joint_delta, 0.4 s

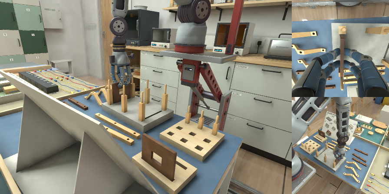R joints 22 43 131 14 7 -126, 589 -140 120, 0 3 -100, 0 100 3, 1, tips 19 -5 146, 18 13 146, -18 12 146, -18 -6 146. Torso joints 520. Base. Camera 1093 470 356, -70 -62 -36, -67 74 3

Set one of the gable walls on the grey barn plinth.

R500505498535501464499t500526483i500462476m500464477r500531480
